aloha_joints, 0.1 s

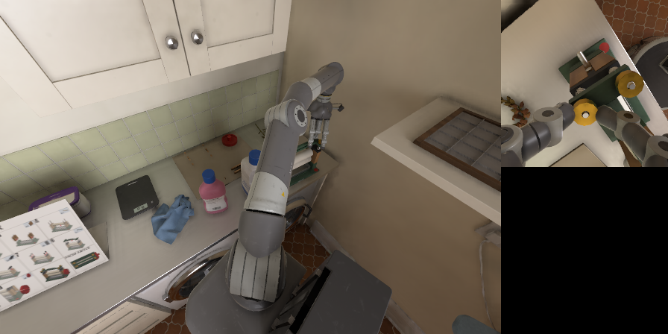R joints 59 66 -44 41 3 106 115, 265 -696 223, -5 8 -100, -59 81 9, 20, tips 0 -22 176, 30 99 175, 0 22 178, -30 99 175. Torso joints 906. Base. Head -49 49. Camera -8 98 862, 43 -49 -76, -75 -66 0
[1.023, 1.144, -0.767, 0.719, 0.055, 1.852, 2.000, 0.13, 0.000, -0.022, 0.176, 0.030, 0.099, 0.175, 0.000, 0.022, 0.178, -0.030, 0.099, 0.175, 0.906, 0.000, 0.000, 0.000, -0.849, 0.860]

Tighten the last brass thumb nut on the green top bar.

[1.034, 1.181, -0.844, 0.676, 0.126, 1.932, 2.399, 0.04, 0.000, -0.011, 0.172, 0.030, 0.099, 0.175, 0.000, 0.004, 0.172, -0.030, 0.099, 0.175, 0.906, 0.000, 0.000, 0.000, -0.847, 0.861]
